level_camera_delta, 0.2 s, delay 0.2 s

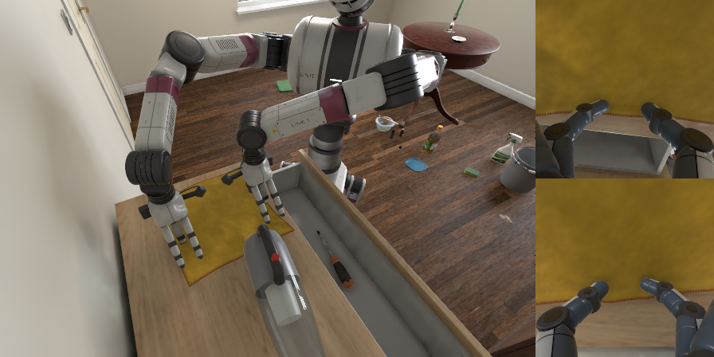R -238 616 395, 0 100 0, 52 0 -85, 36, tips 0 -28 145, 23 103 129, 0 26 147, -23 103 129. L -35 616 518, 0 100 0, -52 0 85, 36, tips 0 28 145, 23 -103 129, 0 -26 147, -23 -103 129. Camera 826, 0 73 69, 100 0 0

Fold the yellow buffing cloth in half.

R500505499t500500500m500500500 L500504500500500500499t500500500i500500500m500500500r500500500
